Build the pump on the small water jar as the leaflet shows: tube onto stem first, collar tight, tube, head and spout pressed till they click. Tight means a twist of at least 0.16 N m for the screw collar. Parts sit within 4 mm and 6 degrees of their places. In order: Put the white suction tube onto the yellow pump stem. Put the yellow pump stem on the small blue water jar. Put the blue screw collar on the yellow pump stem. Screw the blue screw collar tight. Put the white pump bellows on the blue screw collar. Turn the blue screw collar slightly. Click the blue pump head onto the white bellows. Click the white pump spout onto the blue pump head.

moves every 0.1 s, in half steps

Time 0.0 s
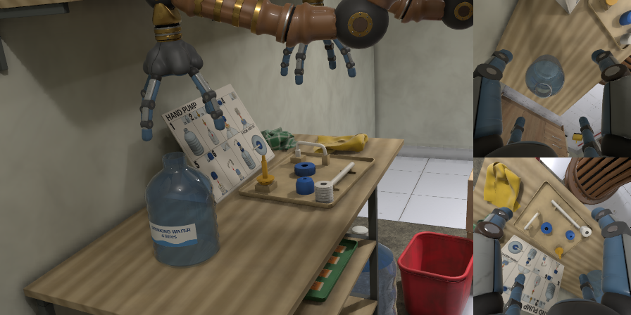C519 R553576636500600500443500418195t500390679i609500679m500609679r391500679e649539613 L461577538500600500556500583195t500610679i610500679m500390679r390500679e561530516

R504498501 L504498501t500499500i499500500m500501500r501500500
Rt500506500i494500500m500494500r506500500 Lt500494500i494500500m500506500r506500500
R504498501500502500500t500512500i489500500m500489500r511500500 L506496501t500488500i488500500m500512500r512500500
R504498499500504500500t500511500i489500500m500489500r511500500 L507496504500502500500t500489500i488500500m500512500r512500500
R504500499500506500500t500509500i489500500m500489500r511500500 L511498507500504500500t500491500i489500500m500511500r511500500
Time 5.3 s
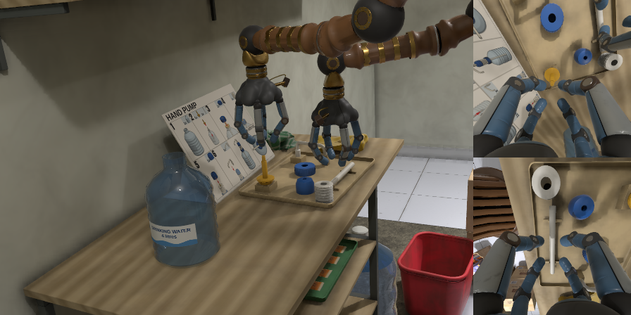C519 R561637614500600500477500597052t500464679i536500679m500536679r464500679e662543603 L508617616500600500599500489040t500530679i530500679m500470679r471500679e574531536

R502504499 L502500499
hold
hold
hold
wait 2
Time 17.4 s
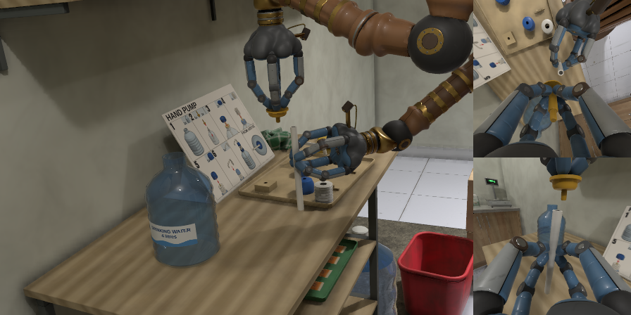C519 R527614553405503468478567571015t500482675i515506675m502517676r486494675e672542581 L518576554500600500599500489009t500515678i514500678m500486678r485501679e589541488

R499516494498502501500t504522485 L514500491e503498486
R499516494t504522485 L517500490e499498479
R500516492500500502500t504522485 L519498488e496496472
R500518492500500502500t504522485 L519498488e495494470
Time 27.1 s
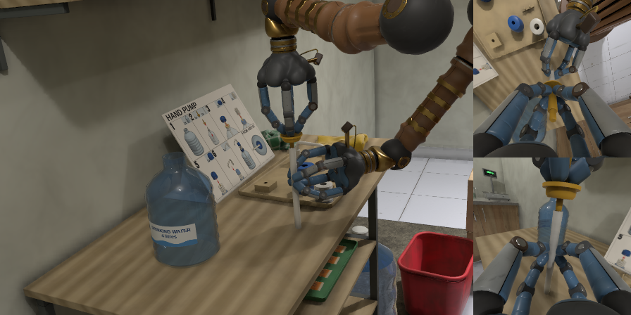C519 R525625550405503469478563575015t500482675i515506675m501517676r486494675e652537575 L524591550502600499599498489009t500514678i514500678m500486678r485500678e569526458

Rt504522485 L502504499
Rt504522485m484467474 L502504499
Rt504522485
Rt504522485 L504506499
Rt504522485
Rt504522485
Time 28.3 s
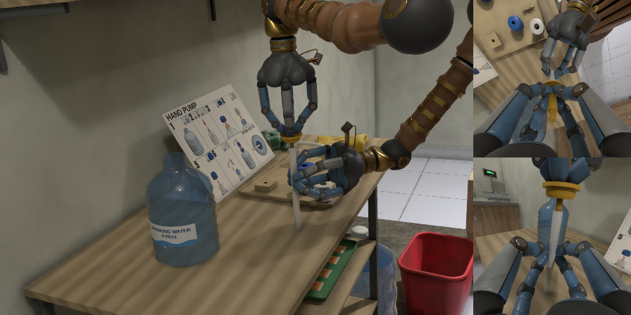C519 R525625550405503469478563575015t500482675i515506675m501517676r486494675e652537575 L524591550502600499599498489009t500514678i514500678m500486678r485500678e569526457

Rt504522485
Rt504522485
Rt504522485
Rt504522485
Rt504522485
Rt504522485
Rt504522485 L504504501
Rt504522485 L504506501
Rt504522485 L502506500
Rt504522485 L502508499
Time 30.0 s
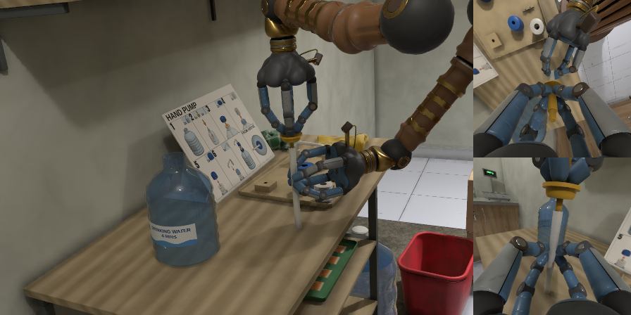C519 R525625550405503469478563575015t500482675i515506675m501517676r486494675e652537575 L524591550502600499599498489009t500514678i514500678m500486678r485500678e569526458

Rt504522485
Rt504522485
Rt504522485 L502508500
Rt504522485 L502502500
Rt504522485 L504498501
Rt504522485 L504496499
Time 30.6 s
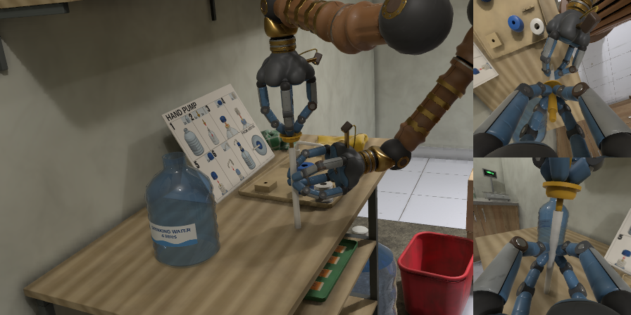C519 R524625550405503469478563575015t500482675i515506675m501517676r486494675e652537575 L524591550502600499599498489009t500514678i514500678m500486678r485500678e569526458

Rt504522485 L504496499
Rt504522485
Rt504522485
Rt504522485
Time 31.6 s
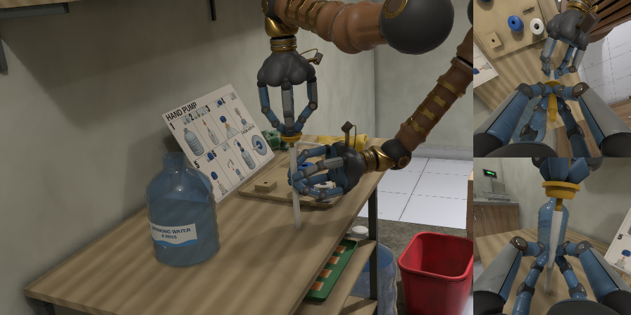C519 R525625550405503469478563575015t500482675i515506675m502517676r486494675e652537575 L524591550501600499599498489009t500514678i514500678m500486678r485500678e569526457

Rt504522485
Rt504522485 L502504500
Rt504522485
Rt504522485
Rt504522485
Rt504522485
Rt504522485
Rt504522485
Rt504522485 L504506499
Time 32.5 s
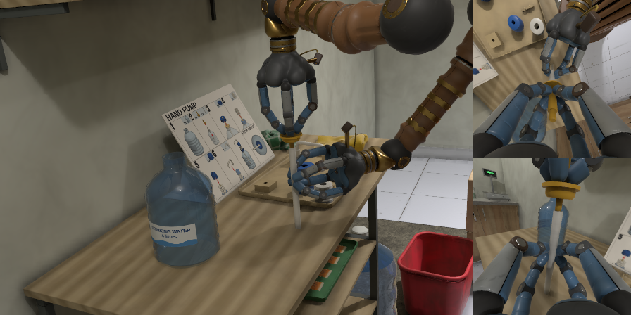C519 R525625550405503469478563575015t500482675i515506675m501517676r486494675e652537575 L524591550502600499599498489009t500514678i514500678m500486678r485500678e569526457

Rt504522485 L504508499
Rt504522485 L504510501
Rt504522485 L504514501
Rt504522485
Rt504522485 L504516501
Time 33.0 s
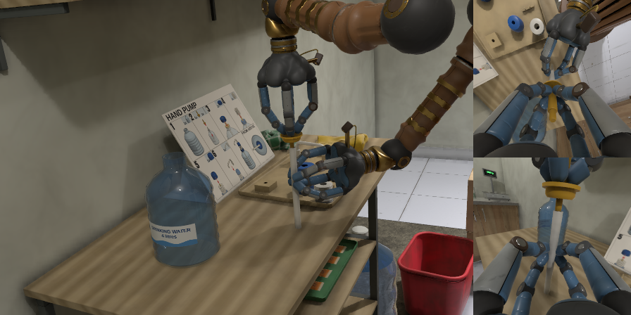C519 R525625550405503470478563575015t500482675i514507675m501517676r486494675e652537575 L524591550501600499599499489009t500514678i514500678m500486678r485500678e569526458

Rt504522485 L502518500
Rt504522485 L502520499
Rt504522485 L502522499
Rt504522485
Rt504522485
Rt504522485
Rt504522485
Rt504522485
Rt504522485 L504520501
Rt504522485 L502510500
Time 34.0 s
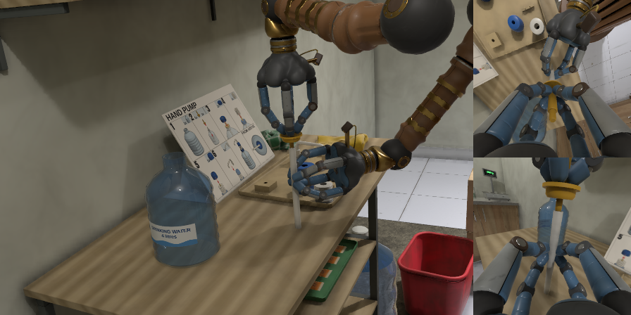C519 R525625550405503469478563575015t500482675i514507675m501517676r486494675e651537575 L524591550501600499599499489009t500514678i514500678m500486678r485500678e569526458

Rt504522485i475476482 L502496500
R502494500498500500500t504522485 L502484499
R504492501496502499500t504522485 L504474499
R508490502494502499500t504522485 L506466499
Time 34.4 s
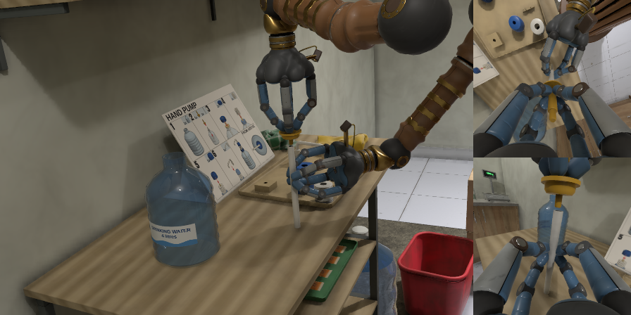C519 R524624550405503470479564574015t500482675i515506675m501517676r486494675e653538575 L524588550502600499599498489009t500514678i514500678m500486678r485500678e569526457

R508486502494500499500t504522485i475476481 L504462499e471480491
R506482501490500498500t504522485 L502460499e456470485
R504478501488502497500t504522485 L502462500e464476489
R504478501486500497500t504522485 L504460501e464474489
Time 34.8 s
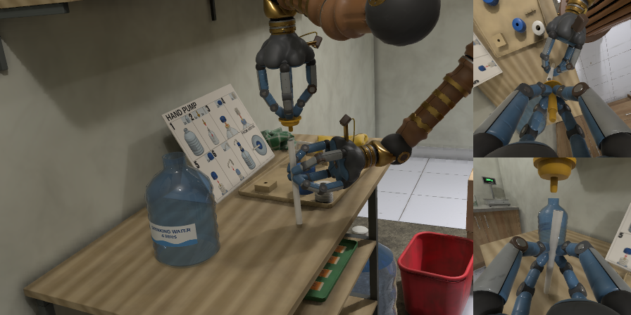C519 R525621550405503470481569569015t500482675i515506675m502517676r486494675e660539574 L524580550501600499599499489009t500514678i514500678m500486678r485500678e562521455

R504480499483500496500t504522485 L504456499e454464487
R504482501481502495500t504522485 L502452500e450458486
R502484500479502495500t504522485 L502452500e449456488
R504484501477500492500t504522485 L502454500e449454488
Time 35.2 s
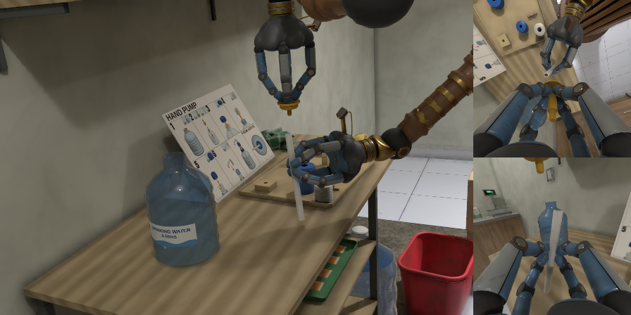C519 R525617550405503470484580558015t500482675i515506675m502517676r486494675e665540576 L524570550501600499599499489009t500514678i514500678m500486678r485500678e552512451

R504484499473500491500t504522485 L500458500e451452490
R504484499471502493500t504522485 L501462502e453450491
R506486501469502492500t504522485e507498496 L503470503e459454492
R506486501467500490500t504522485e510500494 L504478501e476472496
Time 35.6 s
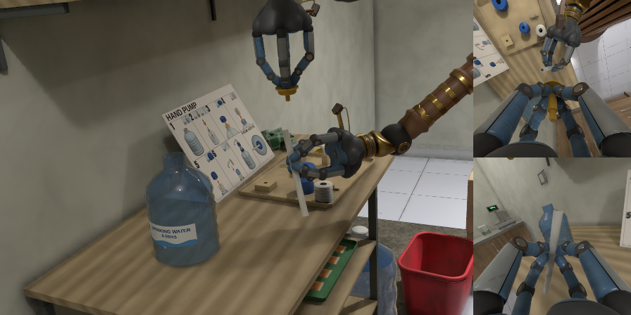C519 R525614550405503470491592539015t500482675i515506675m502517676r486494675e668541577 L524562550501600499599499489009t500514678i514500678m500486678r485500678e542502449

R504486499465500490500t504522485 L504486499
R504486501465502490500t504522485
R504490501465502490500t504522484e505498495
R504490501465502491500t504522484e501498494
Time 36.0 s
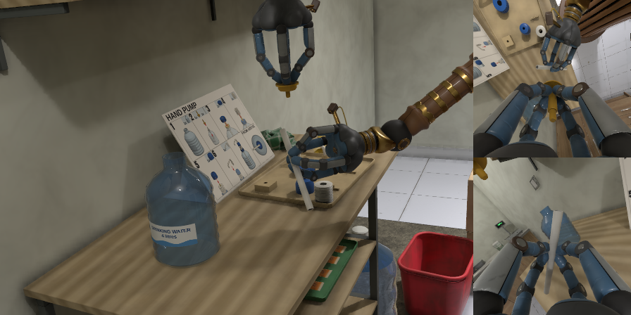C519 R525612550405503470499599513015t500482675i515506675m501517676r486494675e671541577 L524560550501600499599498489009t500514678i514500678m500486678r485500678e541500449

R504492501465502490500t504522485e500500502
R502496500465500490500t504522485e500500502
R502496500465500490500t504522485e497500495
R503496503465502490500t504522485
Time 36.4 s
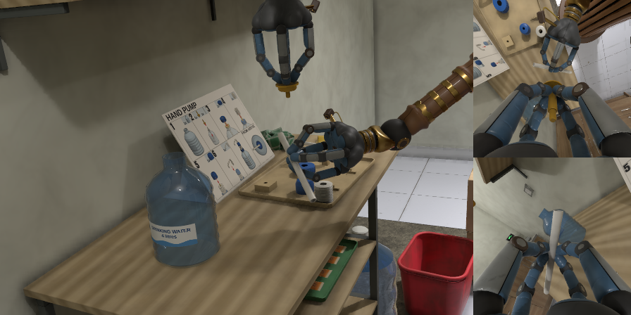C519 R525611550405503470507599489015t500482675i515506675m501517676r486494675e671541577 L524560550502600499599498489009t500514678i514500678m500486678r485500678e541501449

R504496499465502490500t504522485
R504498501465500490500t504522485 L504498501
R504498501465500490500t504522485e495498495
R503498503465502490500t504522485
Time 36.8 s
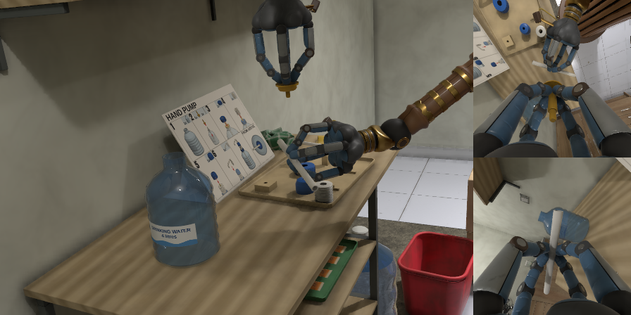C519 R525611550405503470515591462015t500482675i515506675m501517676r486494675e671541577 L524560550502600499599498489009t500514678i514500678m500486678r485500678e541501449

R504498499465502490500t504522485
R504498499465500490500t504522485
R504496499465500490500t504522485e498500501
R503496503465502490500t504522485
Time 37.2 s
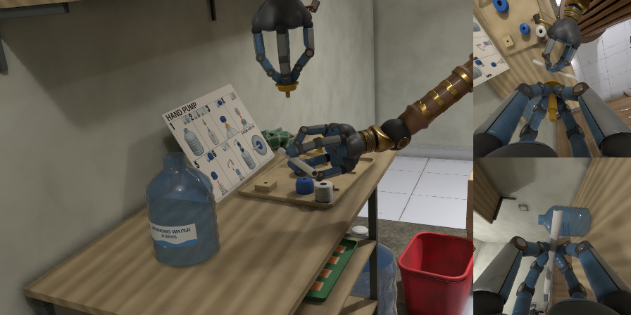C519 R525611550405503470523574436015t500482675i515506675m501517676r486494675e671541577 L524560550502600499599498489009t500514678i514500678m500486678r485500678e541501449

R504498501465502490500t504522485
R504498501465500490500t504522484
R504498501465500490500t504522484e497498495
R504498499465502490500t504522485
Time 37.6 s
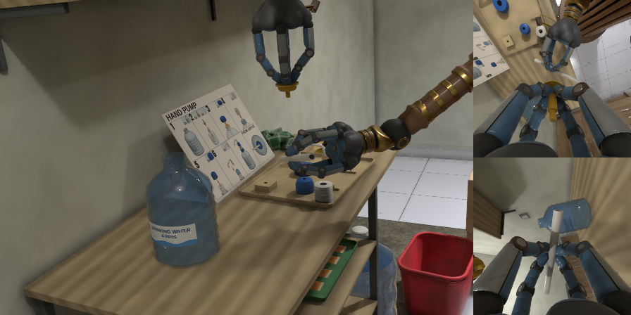C519 R525611550405503470528551419015t500482675i515506675m501517676r486493675e671541578 L524560550502600499599498489009t500514678i514500678m500486678r485500678e541501449

R504496499465502490500t504522485
R504496501465500490500t504522485
R504498501467500490500t504522485e497498495
R504498501465502490500t504522485
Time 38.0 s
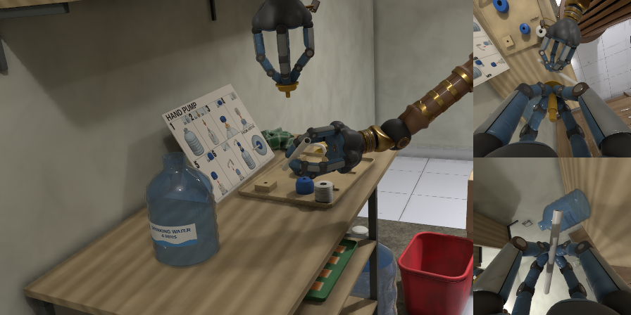C519 R525611550405503470530526408015t500482675i515506675m501517676r486493675e671541577 L524560550502600499599498489009t500514678i514500678m500486678r485500678e541501449

R504498499465502490500t504522485
R504500501465500491500t504522485
R504502501465500491500t504522485e487498495
R503504503465500491500t504522485
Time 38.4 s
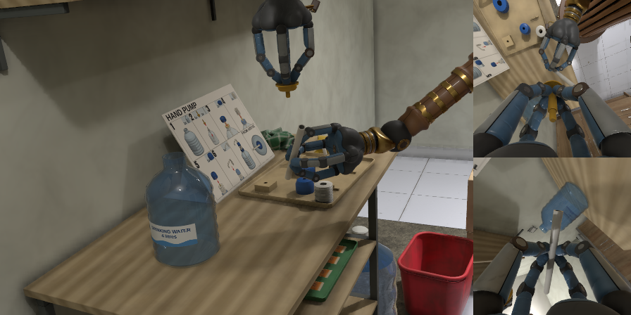C519 R525612550405502470530500405015t500482675i515506675m501517676r486493675e670541577 L524560550502600499599498489009t500514678i514500678m500486678r485500678e541501449

R504504501465500491500t504522485
R503506503466500494500t504522485
R504506499468498494500t504522485
R504508501471498493500t504522485
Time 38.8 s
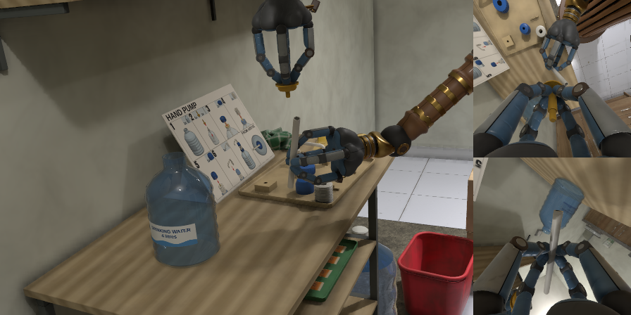C519 R525613550405499469530473408015t500482675i515506675m501517676r486493675e666541577 L524560550501600499599498489009t500514678i514500678m500486678r485500678e541501449

R504508501473500493500t504522485
R504508501477500494500t504522485
R504508501479500495500t504522485
R503508503481500495500t504522485
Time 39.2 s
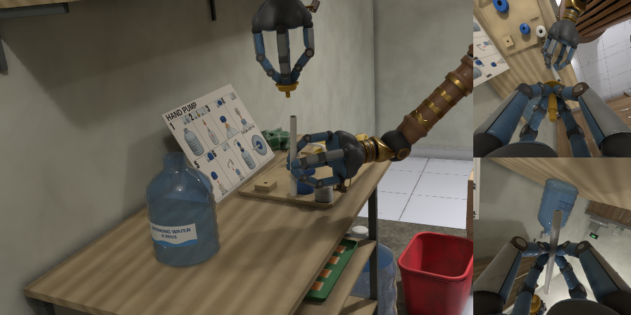C519 R525616550405498469528452417015t500482675i515506675m501517676r486493675e662540577 L524560550501600499599498489009t500514678i514500678m500486678r485500678e541501449

R502504500483500496500t504522485
R502502500486500497500t504522485
R504502501488500497500t504522485
R504502501490500498500t504522485
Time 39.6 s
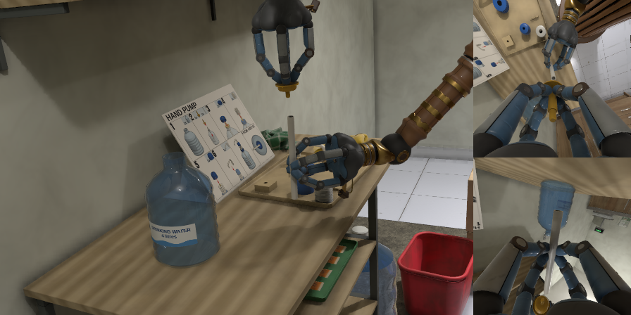C519 R524617551405497470526442423015t500482675i515506675m501517676r486493675e659539577 L524560550502600499599498489009t500514678i514500678m500486678r485500678e541501449

R504502499492500498500t504522485
R504500501494500499500t504522485
Rt504522485
Rt504522485
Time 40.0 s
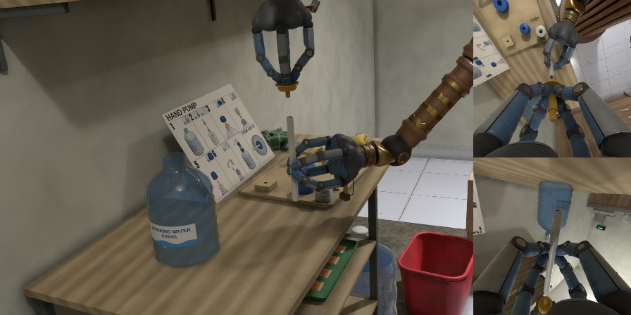C519 R525618550405497470525438426015t500482675i515506675m501517676r486493675e658539576 L524560550502600499599498489009t500514678i514500678m500486678r485500678e541501449

Rt504522485
Rt504522485
Rt504522485
Rt504522485 L504500501
Rt504522485 L504506501
Rt504522485 L504514501
Rt504522485 L505522503
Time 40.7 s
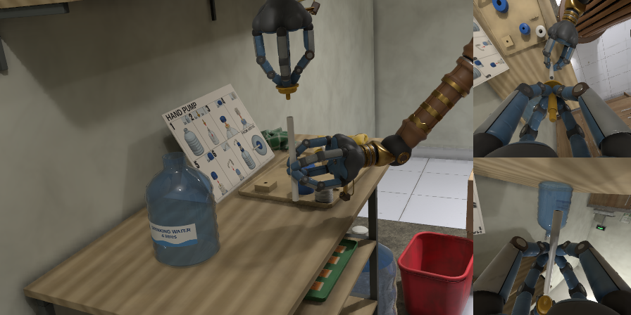C519 R525618550405497470525438426015t500482675i515506675m501517676r486493675e658539576 L524562550502600499599498489009t500514678i514500678m500486678r485500678e541501449

Rt504522485 L507528504
Rt504522485 L507530504
Rt504522485 L506528501
Rt504522485 L504522501
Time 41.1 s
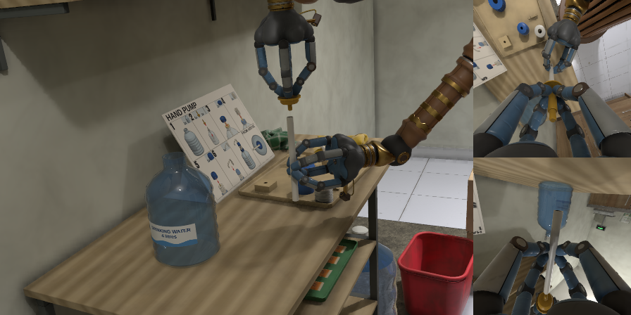C519 R525618551405497470525438426015t500482675i515506675m501517676r486493675e658539576 L525569551502600499599498489009t500514678i514500678m500486678r485500678e543503449

Rt504522485 L504514501
Rt504522485 L504506501
Rt504522485
Rt504522485
Rt504522485
Rt504522485
Rt504522485 L502500500
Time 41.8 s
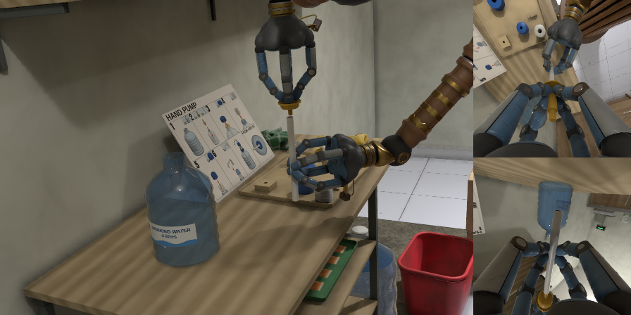C519 R525618551405497470525438426015t500482675i515506675m501517676r486493675e658539576 L525571551502600499599498489009t500514678i514500678m500486678r485500678e544504449

Rt504522485 L500500500
Rt504522485 L500502500
Rt504522485 L502502499
Rt504522485 L504502499
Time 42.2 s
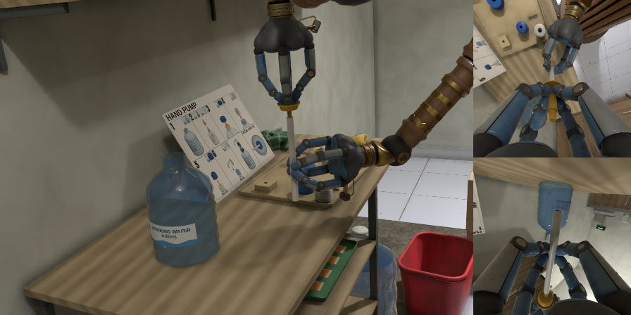C519 R525618551405497470525438426015t500482675i515506675m501517676r486493675e658539576 L524572550502600499599498489009t500514678i514500678m500486678r485500678e544504449

Rt504522485 L504502501
Rt504522485 L504502501
Rt504522485 L504502501
Rt504522485 L502502500
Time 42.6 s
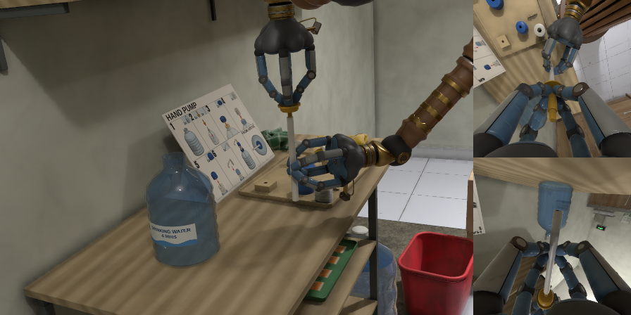C519 R525618550405497470525438426015t500482675i515506675m501517676r486493675e658539576 L524573550502600499599498489009t500514678i514500678m500486678r485500678e544504449

Rt504522485 L502502500
Rt504522485
Rt504522485
Rt504522485
Rt504522485
Rt504522485 L504500501
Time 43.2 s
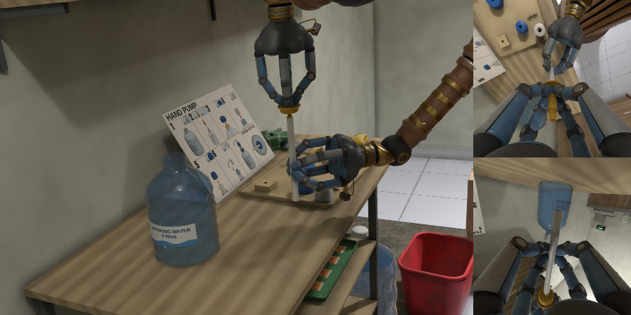C519 R525618550405497470525438426015t500482675i515506675m501517676r486493675e658539576 L524574550502600499599498489009t500514678i514500678m500486678r485500678e544505449

Rt504522485 L504502501
Rt504522485 L504506501
Rt504522485 L504506501
Rt504522485 L502506500
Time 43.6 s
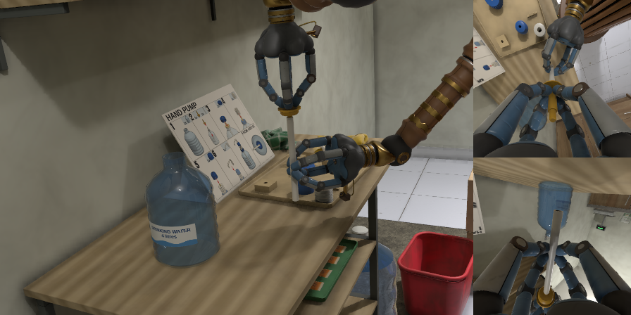C519 R525618550405497470525438426015t500482675i515506675m501517676r486493675e658539576 L524575551501600499599498489009t500514678i514500678m500486678r485500678e545505449

Rt504522485 L502508500
Rt504522485 L504508501
Rt504522485 L504506501e496496501
Rt504522485 L504504501
